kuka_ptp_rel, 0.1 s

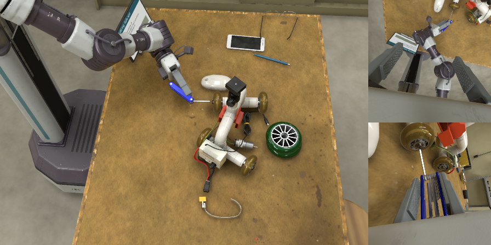R joints 44 4 -82 55 -61 -110 -79, 561 -184 850, 58 -75 -32, 2 -38 93, 36. L joints 146 -15 -140 76 -30 66 -166, 510 -70 1290, 0 0 -100, 0 -100 0, 104. Torso joints 835. Camera 629 -891 1896, -6 50 -86, 100 8 -2

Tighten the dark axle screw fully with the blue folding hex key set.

R: PTP_REL {A1 0.12, A2 0.02, A3 -0.10, A4 -0.08, A5 -0.01, A6 0.17, A7 0.01}
R: GRIP(0.1)
L: PTP_REL {A1 0.02, A2 0.03, A3 0.02, A4 0.05, A5 0.00, A6 -0.02, A7 0.01}
